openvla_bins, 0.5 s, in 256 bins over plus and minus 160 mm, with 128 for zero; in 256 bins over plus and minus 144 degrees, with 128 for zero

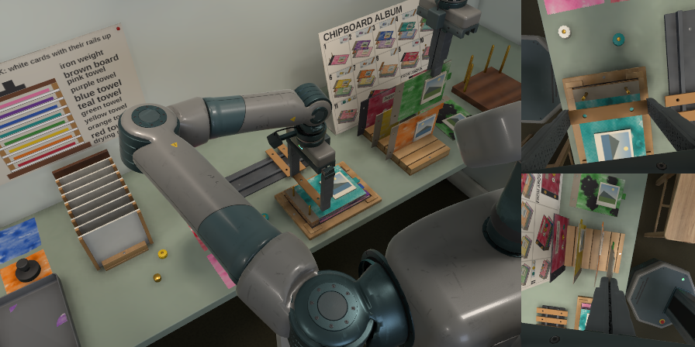R 403 -242 1108, 6 68 73, 51 61 -61, 1. L 119 35 1165, 7 68 73, -51 -61 61, 119. Camera 966, -7 -68 -73

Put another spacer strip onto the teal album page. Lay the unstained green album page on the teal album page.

128 128 128 128 128 128 0 117 134 124 128 128 128 226
